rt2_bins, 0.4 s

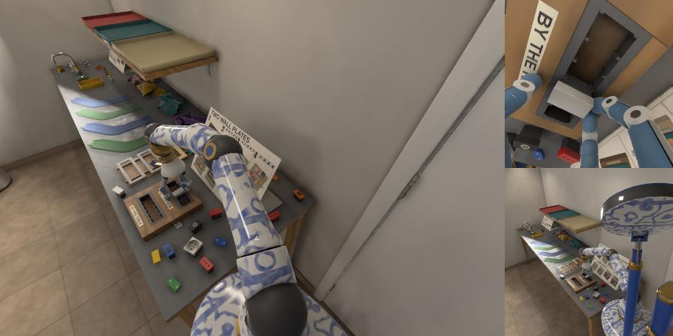R 625 -46 55, -19 -6 -98, 3 -100 6, 41, tips 0 -66 146, 8 6 147, -8 6 147. Base. Head -39 45. Camera 4 100 742, 55 -44 -70, -63 -78 0

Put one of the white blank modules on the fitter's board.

0 128 131 149 131 116 126 183 128 128 128 128 128 128 128 128 128 128 128 128 128 128
